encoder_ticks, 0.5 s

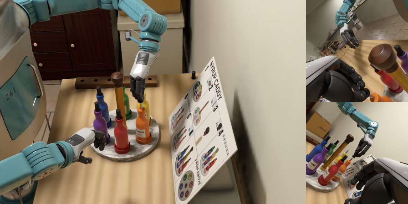R joints 79 72 -85 124 106 -26 -31, 422 -148 193, 16 38 -91, 38 83 41, 30, tips 15 24 124, 24 69 125, 6 69 125. L joints 94 40 -87 90 120 -61 -53, 493 98 215, 1 -10 -99, 6 99 -10, 5, tips 15 -36 123, 23 -56 125, 6 -55 125. Torso joints 322. Base. Camera 789 -874 1026, -20 74 -64, 97 23 -4
2946,2863,1080,3463,3259,1756,1694,30,15,24,124,24,69,125,6,69,125,3122,2508,1054,3071,3416,1354,1450,5,15,-36,123,23,-56,125,6,-55,125,322,0,0,2048

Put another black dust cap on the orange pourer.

2946,2863,1080,3463,3258,1756,1695,30,15,24,124,24,69,125,6,69,125,3109,2512,1065,3064,3430,1357,1433,0,16,-46,121,22,-50,123,6,-51,124,322,0,0,2048
